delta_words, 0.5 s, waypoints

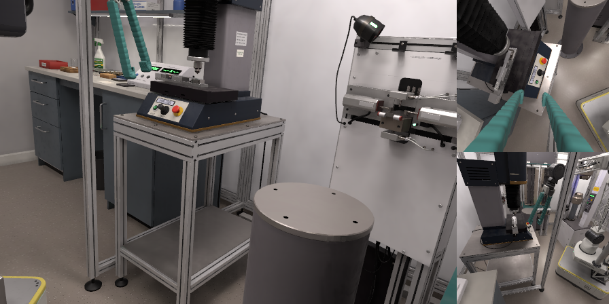R -350 106 1382, 22 96 19, -43 27 -86, 70. Camera 1151, 2 29 96, 100 -8 0

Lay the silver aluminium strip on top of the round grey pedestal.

R right 91 up 43 away 107 tipaway 8 cw 11 tipright 6
